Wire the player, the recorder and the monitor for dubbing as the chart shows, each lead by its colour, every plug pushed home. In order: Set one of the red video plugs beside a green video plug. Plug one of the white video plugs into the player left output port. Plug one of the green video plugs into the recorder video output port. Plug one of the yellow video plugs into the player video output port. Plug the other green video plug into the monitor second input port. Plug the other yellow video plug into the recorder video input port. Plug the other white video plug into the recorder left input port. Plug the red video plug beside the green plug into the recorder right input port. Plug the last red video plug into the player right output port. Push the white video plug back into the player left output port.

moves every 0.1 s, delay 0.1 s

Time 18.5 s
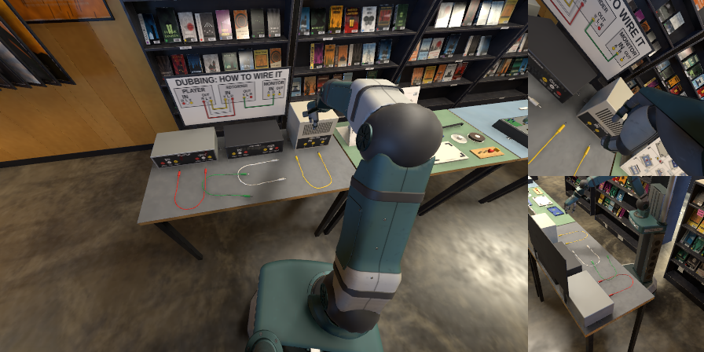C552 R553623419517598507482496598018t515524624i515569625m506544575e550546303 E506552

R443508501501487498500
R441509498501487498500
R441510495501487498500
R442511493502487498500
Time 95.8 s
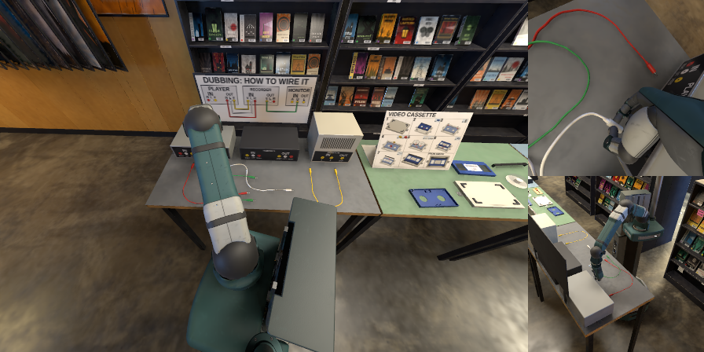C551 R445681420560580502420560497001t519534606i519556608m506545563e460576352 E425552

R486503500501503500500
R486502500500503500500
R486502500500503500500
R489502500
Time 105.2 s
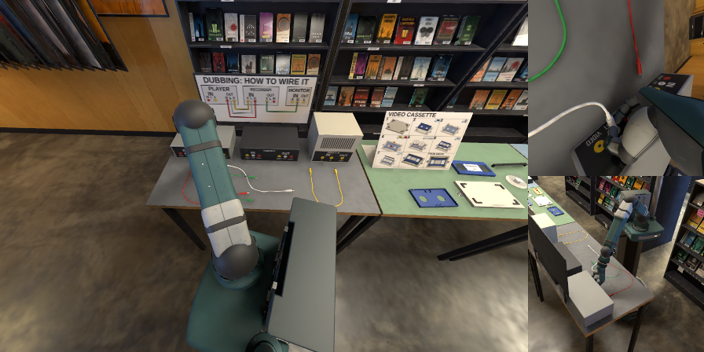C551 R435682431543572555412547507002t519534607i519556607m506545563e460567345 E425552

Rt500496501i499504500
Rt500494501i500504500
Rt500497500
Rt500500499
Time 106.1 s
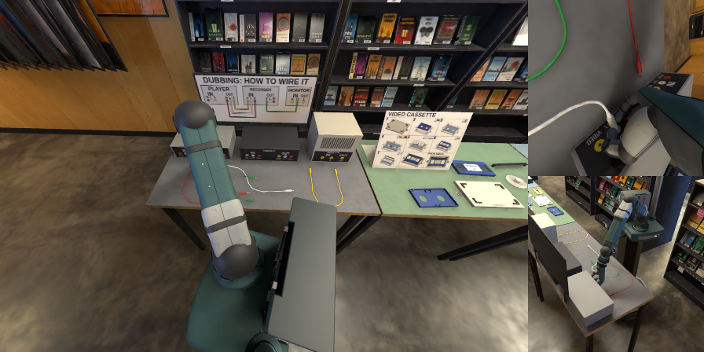C551 R435682431543572554412547507007t519530606i519560608m506545562e460567345 E425552

R500501491497500499500i499502500m500499505
R500501491t499501500i499502500m500499506
R500501491498500499500i499501500m500500506
R501500493498500499500m500500506
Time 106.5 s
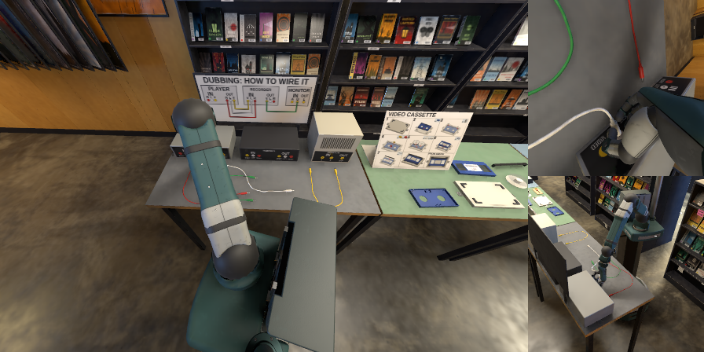C551 R436683427544573552413548506007t518531606i518562608m506544568e460566344 E425552

R501500495m500500505
R500500497499500500500m500500504
Rm500500502
hold
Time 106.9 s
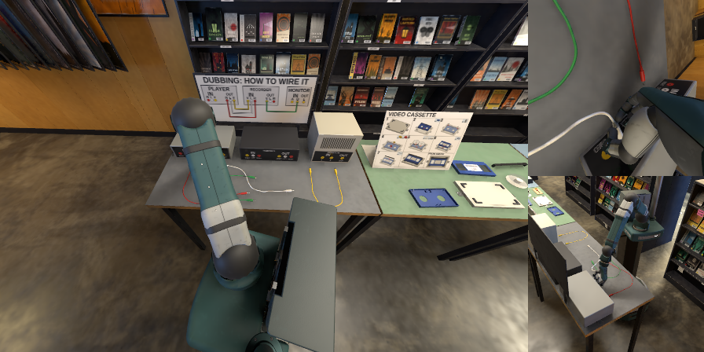C551 R436683426544574551413549504007t518531606i518563608m506544573e460565344 E425552

hold
R500500499t500505500i500495500
R500500497
Ri500495500
R500500499t500502500i501495500
Ri501495500
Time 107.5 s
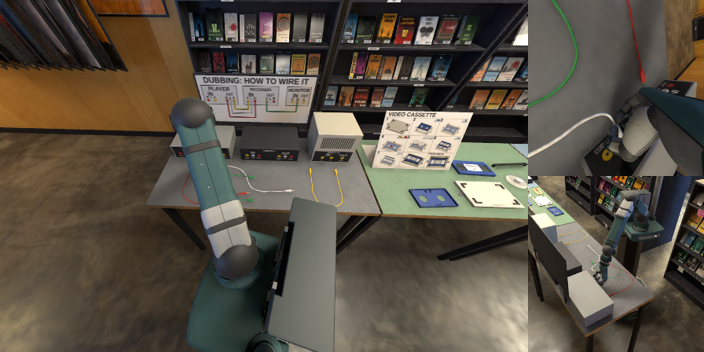C551 R436683425544574551413549504001t518535606i518559608m506544574e460565343 E425552

Rt500498499i500499499
Rt500501498i500498498m500500499
Rt501504497i501496497m500500497
Ri501495497
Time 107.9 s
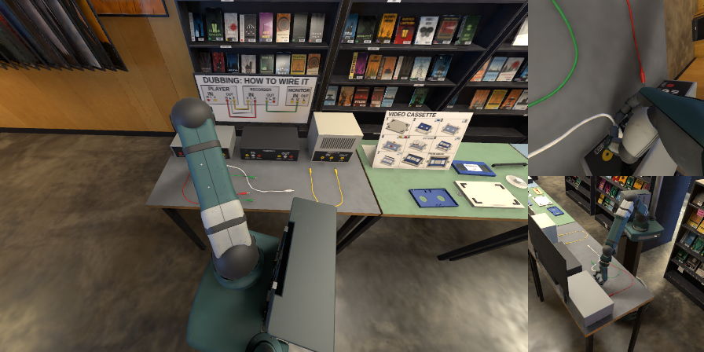C551 R436683425544574551413549504000t518535606i519556608m506544574e460565343 E425552

Rt500506498i501493497m500500497
Rt500507497i501493496m500500497
R500499501t500505498i501495498m500500497
R500500502t500503499i501497499m500500497
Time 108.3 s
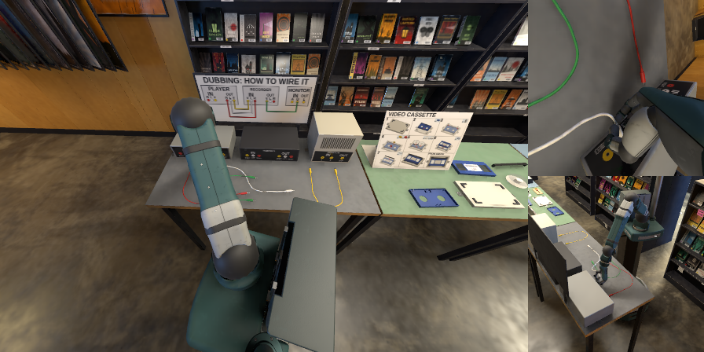C551 R436683425544574551413549504000t518537605i519554607m507544570e460565343 E425552

R499500503t500504499i501496499m500500497
R499499504t500505498i501495498m500500497
R499499505t500506497i501494497m500500497
R500499506t500507497i501493497m500500497
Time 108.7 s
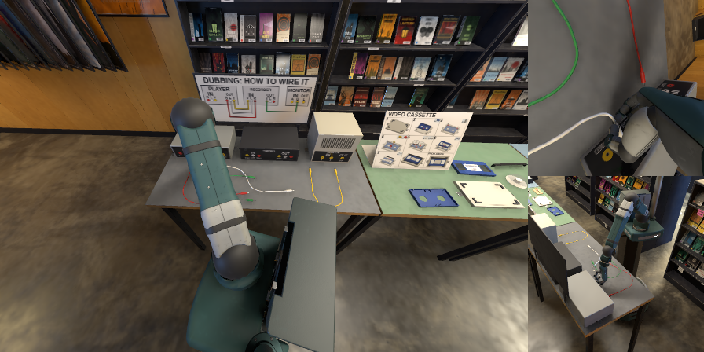C551 R436683425544574551413549504000t519537606i520554607m507544566e459565344 E425552

R500500506t500508496i501492496m500501498
R500500506t500509496
Ri500492496
hold
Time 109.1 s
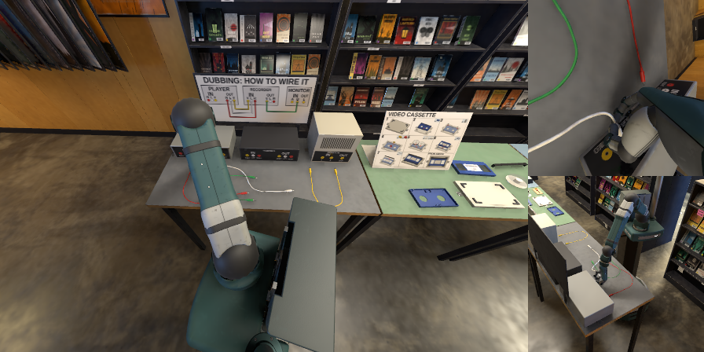C551 R436683426544574551413549504000t520537605i522553607m507545563e459565344 E425552

hold
hold
R499500502i496494496
R499500499t498502499i495501499m500499504
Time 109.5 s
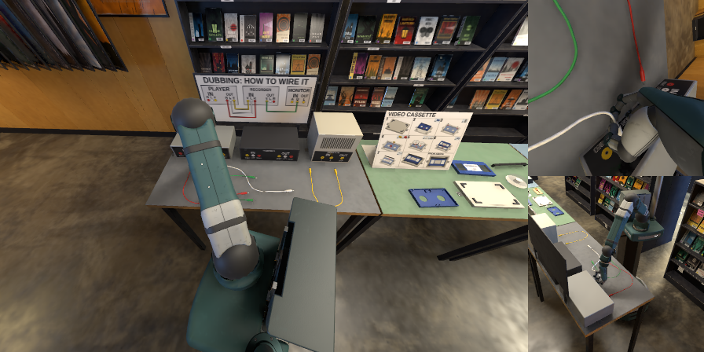C551 R436683426544574551413549504000t520538605i525552607m507545563e459565344 E425552

Rt498494501i495509500m500500506
R500499500t498491501i497512501m500498508
Rt498490501i497512500m500499508
Ri498507500
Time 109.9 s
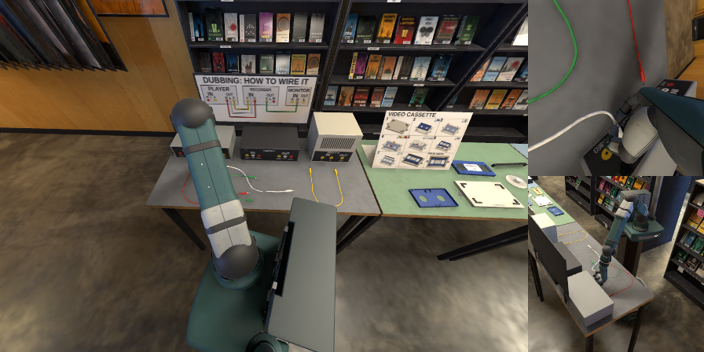C551 R436683426544574551413549504004t518533606i519560607m507544569e459565343 E425552

Rt500497501i500502500
hold
Ri500499500
Rt500501500
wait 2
R497497499
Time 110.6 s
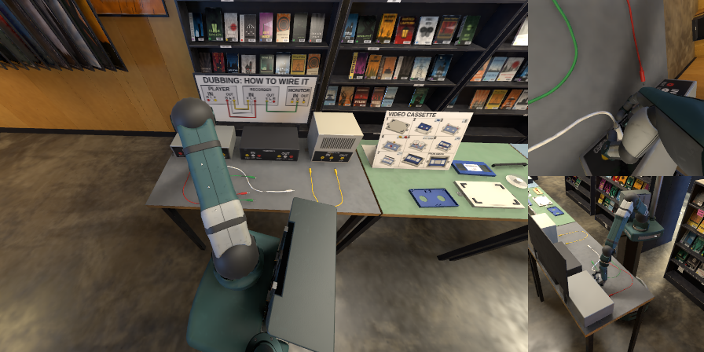C551 R436683425544574551413549504012t517528607i517566608m507543574e460565343 E425552

R495493498499500500500
R494490497497501500500
R495488498496502500500
R495487500495503500500
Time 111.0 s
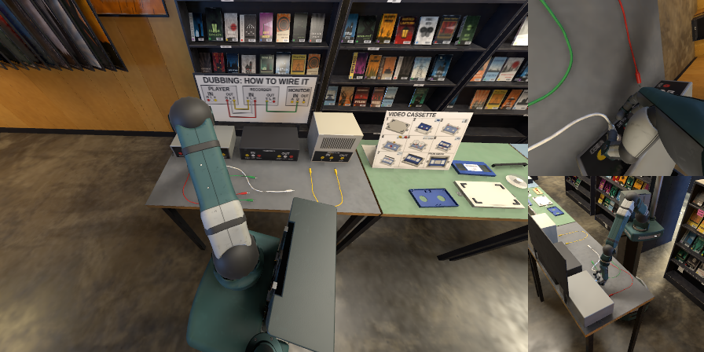C551 R434680425544575549413549504012t517528607i517566608m507543574e459564343 E425552

R494486501493504499500
R495486501491505499500
R496487502490506498500
R496487502490506498500
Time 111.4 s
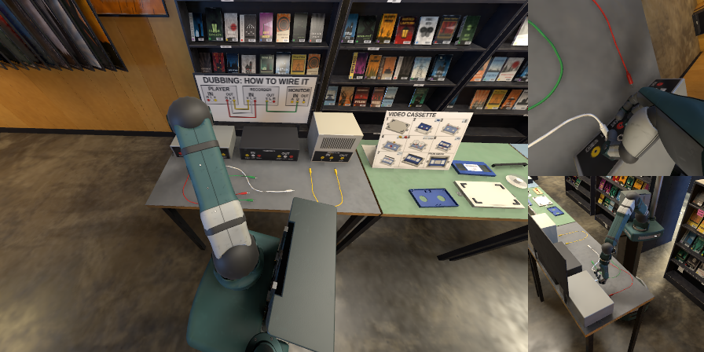C551 R432675424548579538414550504012t517528607i517566608m507543574e459564342 E425552

R496487501489506498500
R496488502489507497500
R497489503489507497500
R497490505490507497500
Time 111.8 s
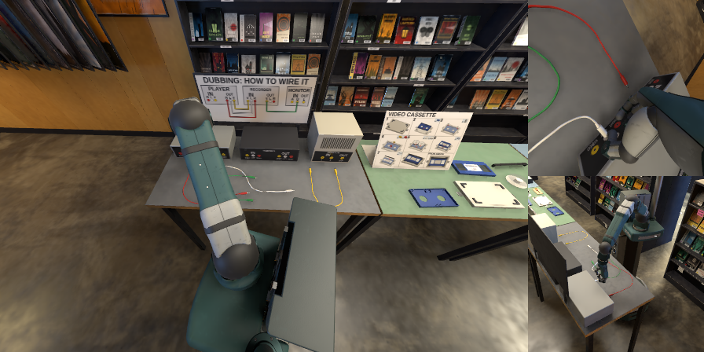C551 R430670425553582521416554504012t517528607i517566608m507543574e457567344 E425552

R498490505490506497500
R498492507491506497500
R499494508492506497500
R499495509494505498500
